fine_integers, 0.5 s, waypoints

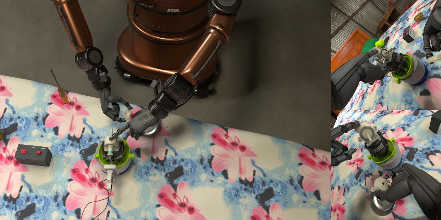R 649 4 116, 8 93 -37, 75 -30 -59, 21, tips 13 17 104, 13 62 105, 5 38 54, -9 36 48. L 731 61 158, 22 -16 -96, -71 64 -28, 5, tips 19 -60 89, 23 -121 81, 4 -34 54, -8 -32 49. Camera 1172 264 1273, -44 -11 -89, -25 97 1
64852,444,11623,-18475,-7725,-6343,2056,1308,1690,10414,1294,6237,10545,529,3775,5393,-898,3560,4799,73065,6086,15834,-12152,27223,-3662,527,1902,-5951,8866,2290,-12114,8078,439,-3362,5355,-808,-3205,4923

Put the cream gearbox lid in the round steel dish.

63568,2648,9066,-18959,-15369,-4769,538,1287,2186,10359,1360,5555,10446,530,3728,5414,-901,3562,4791,73018,6112,15617,-12162,27269,-3549,269,1896,-5948,8868,2235,-11671,8439,440,-3371,5355,-806,-3213,4925
